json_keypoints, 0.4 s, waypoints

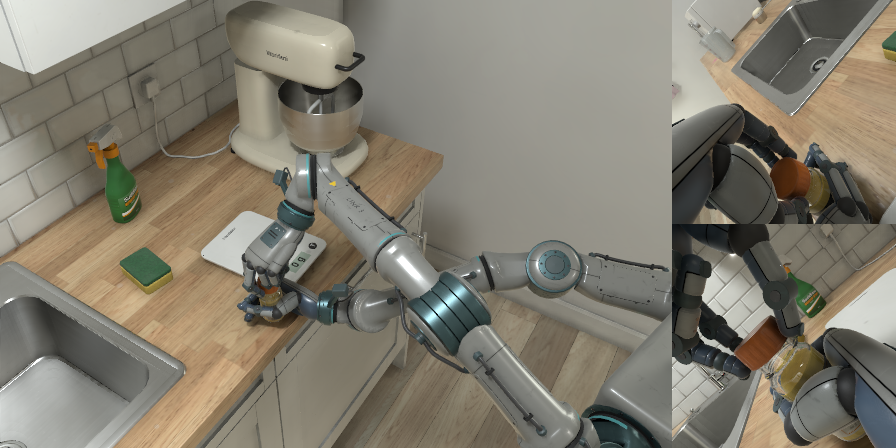R 675 342 46, 22 97 -10, 97 -21 8, 0, tips 18 51 113, 22 57 121, 5 42 116, -12 48 117, -26 70 108. L 658 304 106, 0 0 -100, -1 -100 0, 33, tips 14 -20 122, 24 -68 123, 6 -67 123, -8 -29 65, -17 -31 57. Camera -21 738 945, 56 -50 -66, -66 -75 0
{"right": {"points": [648.9, 225.8, 57.6, 665.2, 344.4, 44.7, 684.7, 340.2, 46.4], "thumb": [18.5, 50.7, 113.3], "index": [21.7, 57.4, 121.4], "middle": [4.6, 42.2, 116.1], "ring": [-12.2, 48.5, 116.9], "little": [-26.4, 70.4, 107.8]}, "left": {"points": [657.6, 303.9, 225.8, 657.8, 277.5, 105.8, 658.1, 330.5, 105.9], "thumb": [14.4, -19.7, 121.7], "index": [24.3, -68.1, 123.2], "middle": [5.6, -67.3, 123.1], "ring": [-7.8, -28.6, 64.9], "little": [-17.1, -30.7, 56.8]}}

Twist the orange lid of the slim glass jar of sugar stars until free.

{"right": {"points": [648.1, 226.2, 52.3, 664.4, 345.0, 40.9, 683.8, 340.8, 42.6], "thumb": [21.5, 71.8, 100.1], "index": [19.7, 36.2, 112.2], "middle": [4.7, 42.0, 116.0], "ring": [-12.0, 47.2, 116.5], "little": [-22.7, 69.1, 107.9]}, "left": {"points": [660.1, 303.6, 222.3, 633.4, 271.8, 102.5, 685.7, 335.5, 102.2], "thumb": [14.8, -5.9, 121.6], "index": [23.9, -83.9, 123.3], "middle": [5.6, -84.7, 123.1], "ring": [-7.8, -28.6, 68.5], "little": [-17.1, -31.8, 62.2]}}
